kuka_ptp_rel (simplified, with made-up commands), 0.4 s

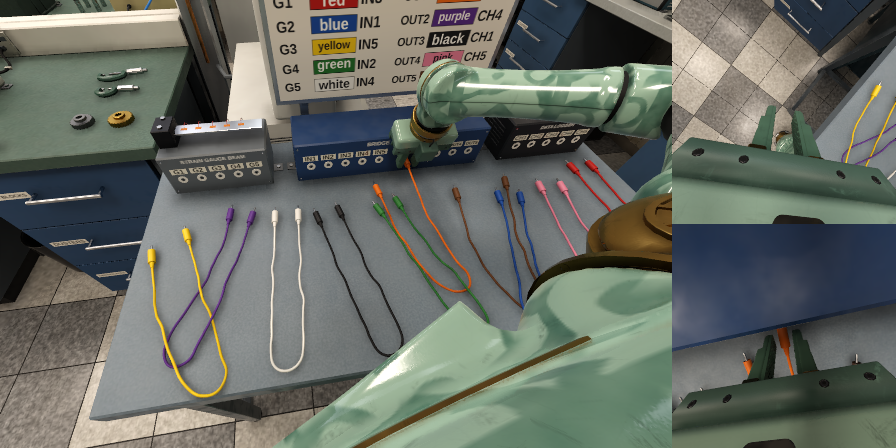R joints 65 83 -69 116 87 -84 88, 452 -448 50, 31 -15 -94, -44 -90 0, 23. L joints 76 69 -59 124 109 -111 88, 466 317 152, 33 1 -94, 1 -100 0, 23. Torso joints 306. Base. Head -35 53. Camera 140 -42 472, 49 -34 -80, -57 -82 0

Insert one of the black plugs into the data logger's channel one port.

R: PTP_REL {A1 0.82, A2 0.89, A3 0.70, A4 1.42, A5 1.67, A6 -1.67, A7 0.66}
